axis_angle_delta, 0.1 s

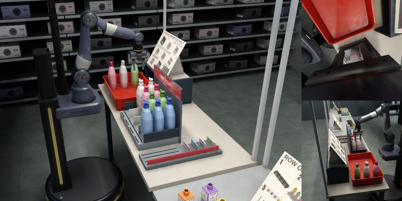R 455 0 1084, 0 0 -100, 100 -7 0, 50. Base. Camera -111 -1963 1799, 29 86 -43, 95 -32 -1

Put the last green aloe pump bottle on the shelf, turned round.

position: 1.3 5.5 0.0; rotation: 0.17 0.70 -0.69 0.7
base: 0.0 0.0 0.0
